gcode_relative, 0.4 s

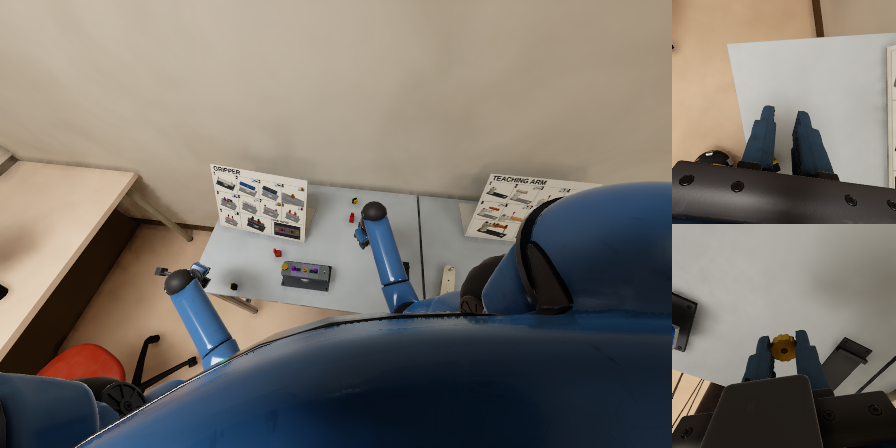R 422 -232 139, 0 0 -100, 26 -96 0, 25. L 468 397 127, 43 20 -88, 72 -66 20, 21. Base. Head -16 60. Camera 94 -18 948, 48 -13 -87, -27 -96 0

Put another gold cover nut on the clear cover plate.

T1 G91 G1 X-20.3 Y69.0 Z8.2 A-0.1 B-0.1 C29.4 S0.0
